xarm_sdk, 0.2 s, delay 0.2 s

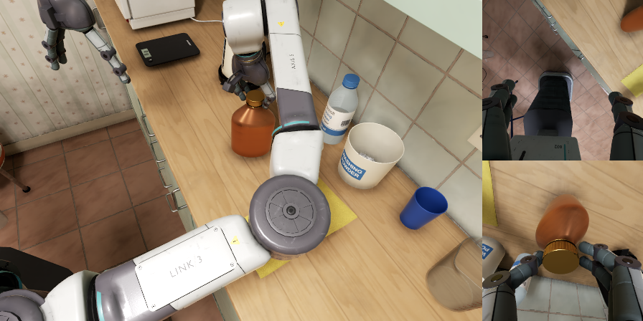R 675 -367 191, 26 -9 -96, 35 94 0, 46, tips 0 -33 145, 12 31 146, -12 31 146. L 485 -75 334, 0 0 -100, 0 -100 0, 126, tips 0 75 145, 12 -74 147, -12 -74 147. Camera 88 -501 700, 59 16 -79, 31 -95 3
right.set_servo_cartesian([675.5, -367.2, 190.6, 179.8, 16.0, 159.4])
right.set_gripper_position(310)
right.move_thumb(0.0, -32.6, 145.4)
right.move_index(11.5, 30.6, 146.3)
right.move_middle(-11.5, 30.6, 146.3)
left.set_servo_cartesian([485.1, -75.1, 333.9, -179.9, 0.1, 0.1])
left.set_gripper_position(850)
left.move_thumb(0.0, 75.1, 145.4)
left.move_index(11.5, -74.0, 146.6)
left.move_middle(-11.5, -74.0, 146.6)

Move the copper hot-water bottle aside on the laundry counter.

right.set_servo_cartesian([675.4, -367.1, 190.7, 179.8, 16.0, 159.4])
right.set_gripper_position(269)
right.move_thumb(0.0, -33.0, 145.4)
right.move_index(11.5, 23.5, 146.3)
right.move_middle(-11.5, 23.4, 146.3)
left.set_servo_cartesian([485.1, -75.2, 333.8, -179.9, 0.0, 0.0])
